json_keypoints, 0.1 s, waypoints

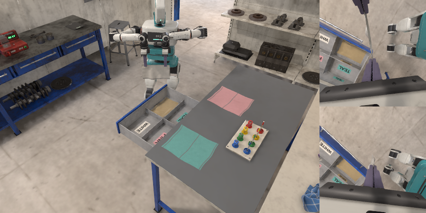R 414 -68 1012, 0 0 -100, -99 -14 0, 2. L 389 106 1013, 0 0 -100, -99 -13 0, 2. Base. Camera 2043 390 2052, -72 -15 -67, -18 98 -2
{"right": {"points": [413.2, -68.1, 1131.8, 424.4, -66.3, 1011.8, 402.7, -69.3, 1011.7]}, "left": {"points": [389.2, 106.3, 1133.0, 377.9, 104.4, 1013.0, 399.6, 107.3, 1012.9]}, "base": [0.0, 0.0, 0.000]}

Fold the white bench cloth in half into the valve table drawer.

{"right": {"points": [413.0, -68.1, 1132.0, 424.2, -66.6, 1012.0, 402.7, -69.4, 1011.9]}, "left": {"points": [388.1, 106.6, 1133.3, 378.1, 105.3, 1013.3, 397.9, 107.8, 1013.3]}, "base": [7.3, -0.3, -0.234]}
